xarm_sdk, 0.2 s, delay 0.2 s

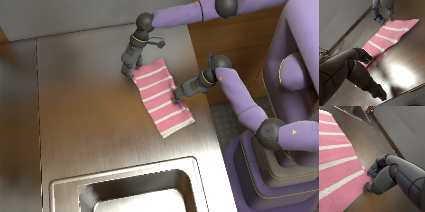R 631 -302 23, 0 0 -100, 79 61 0, 25, tips 17 20 106, 26 61 107, 7 61 107. L 443 -151 31, -7 -1 -100, -99 -9 7, 83, tips 17 11 104, 26 -92 106, 7 -92 106. Camera 662 502 1262, -7 -45 -89, -98 18 -1
right.set_servo_cartesian([630.6, -302.4, 22.7, -180.0, -0.3, 127.7])
right.set_gripper_position(260)
right.move_thumb(16.8, 19.7, 105.8)
right.move_index(26.3, 60.6, 106.5)
right.move_middle(7.2, 60.6, 106.5)
left.set_servo_cartesian([442.7, -151.2, 31.0, 175.8, -0.2, -85.0])
left.set_gripper_position(850)
left.move_thumb(16.6, 10.9, 104.2)
left.move_index(26.3, -92.0, 106.5)
left.move_middle(7.2, -92.0, 106.5)

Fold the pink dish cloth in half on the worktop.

right.set_servo_cartesian([630.0, -303.5, 20.7, -179.9, -0.3, 127.7])
right.move_thumb(16.6, 19.9, 105.7)
right.move_index(26.3, 61.0, 106.6)
right.move_middle(7.2, 61.0, 106.6)
left.set_servo_cartesian([431.1, -155.0, 26.9, 175.8, -0.2, -84.9])
left.move_thumb(17.3, 11.3, 104.3)
left.move_index(26.3, -92.2, 106.4)
left.move_middle(7.2, -92.2, 106.4)
